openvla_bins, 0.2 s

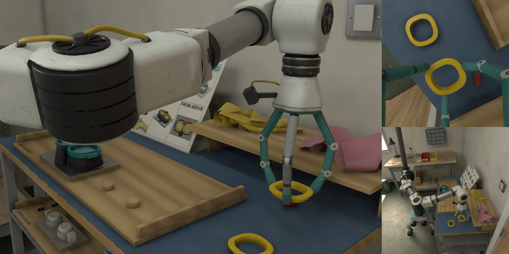R 176 109 690, 0 96 28, 38 -26 89, 67, tips 0 -39 199, 35 20 199, -36 20 199. Base. Camera 380, 1 -96 -28

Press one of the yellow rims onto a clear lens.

108 119 139 128 128 128 77 128 128 128 128 128 128 128 128 128 128 128 128
